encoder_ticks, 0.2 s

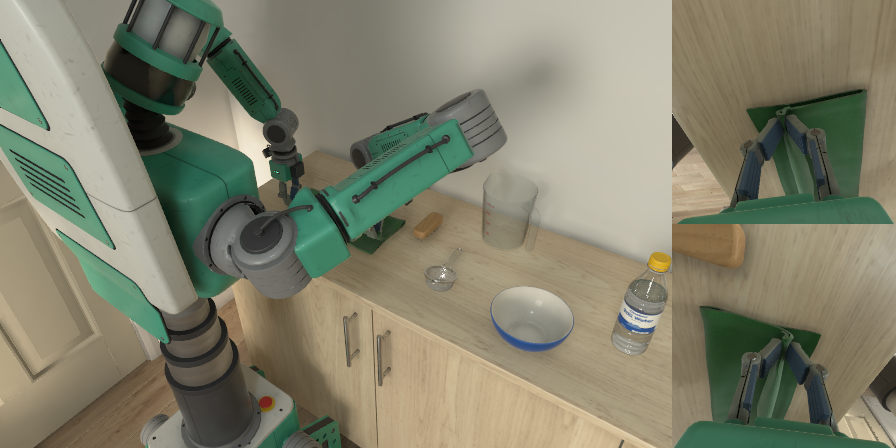R joints 110 25 52 109 -80 -57 -17, 456 -151 36, 0 0 -100, -100 -4 0, 8. L joints 127 1 30 109 -51 -32 -23, 441 111 36, 0 0 -100, 100 4 0, 6. Torso joints 209. Base. Camera -370 -771 837, 60 54 -60, 63 -78 -7
3303,2332,2643,3288,1134,1394,1853,8,3493,2056,2393,3287,1470,1679,1785,6,209,0,0,2048

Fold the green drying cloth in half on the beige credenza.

3301,2330,2636,3293,1130,1405,1859,42,3490,2050,2388,3292,1466,1690,1792,42,210,0,0,2048
